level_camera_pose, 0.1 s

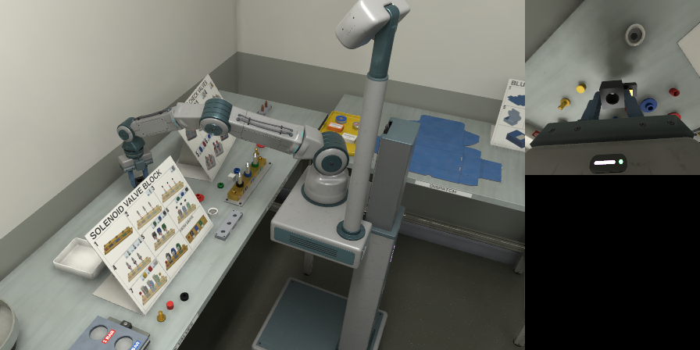R -446 1066 1377, 0 100 0, 82 0 58, 40. Base. Camera 1148, 1 60 80, 100 -1 0
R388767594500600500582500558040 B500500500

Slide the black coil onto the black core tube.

R398756598500600500588500547028
